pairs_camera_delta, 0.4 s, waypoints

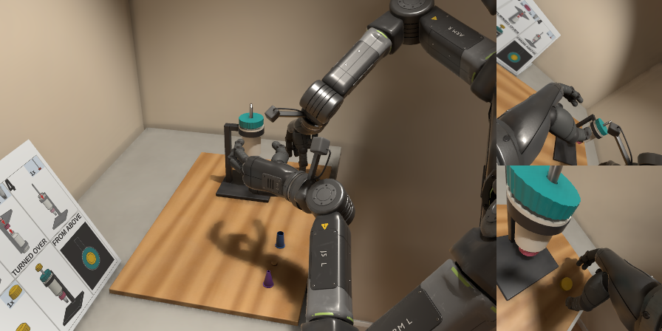R 120 -14 1283, 1 87 50, -19 -49 85, 69, tips 15 5 124, 24 88 125, 6 89 126, -10 40 66, -21 39 60. L 20 -37 1047, -8 -49 87, 100 -5 6, 54, tips 15 -12 124, 24 -81 126, 6 -82 125, -10 -40 66, -21 -40 59. Base. Camera 700, -1 -87 -49

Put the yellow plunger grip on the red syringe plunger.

R: position x=+0 y=+4 z=+1 rotation rx=+0.0 ry=+0.0 rz=-0.1 grip=-7 thumb thumb_x=+0 thumb_y=+7 thumb_z=+0 index index_x=+0 index_y=-6 index_z=+0 middle middle_x=+1 middle_y=-5 middle_z=-1 ring ring_x=+0 ring_y=+0 ring_z=+0 little little_x=+0 little_y=+0 little_z=+0 | L: position x=+0 y=+0 z=+0 grip=+1 thumb thumb_x=+0 thumb_y=+0 thumb_z=+0 index index_x=+0 index_y=+0 index_z=+0 middle middle_x=+0 middle_y=+0 middle_z=+0 ring ring_x=+0 ring_y=+0 ring_z=+0 little little_x=+0 little_y=+0 little_z=+0 | base forward=+0 left=+0 turn_left=+0.0
